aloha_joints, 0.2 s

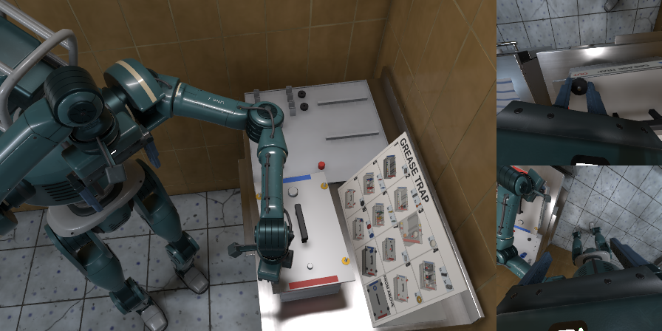R joints 133 3 -79 67 -52 115 -103, 351 29 562, 0 0 -100, 0 -100 0, 110. L joints 77 36 -79 83 79 -92 -101, 530 192 159, 0 -1 -100, -54 84 -1, 27. Torso joints 493. Base. Camera 794 -47 1144, -45 34 -83, 69 72 -7
[1.337, 0.625, -1.375, 1.443, 1.383, -1.598, -1.770, 0.24, 2.317, 0.059, -1.381, 1.174, -0.909, 2.009, -1.798, 1.00, 0.493, 0.000, 0.000, 0.000]

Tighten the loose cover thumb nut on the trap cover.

[1.339, 0.629, -1.377, 1.446, 1.385, -1.597, -1.870, 0.00, 2.317, 0.058, -1.381, 1.174, -0.908, 2.009, -1.797, 1.00, 0.493, 0.000, 0.000, 0.000]
